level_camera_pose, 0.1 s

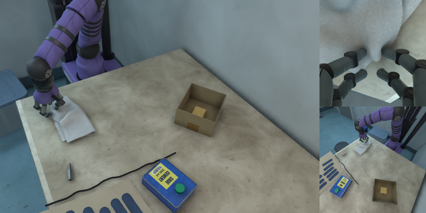R -389 779 734, -14 96 22, -51 12 -85, 20, tips 18 -15 146, 18 21 146, -18 13 147, -18 -17 146. Camera 801, 6 71 70, 100 -8 0
R403695433486596522449512415020t500500500i500500500m500500500r500500500

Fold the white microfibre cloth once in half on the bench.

R403695434486596523449513415014t500504500i500497501m500494500r500505500
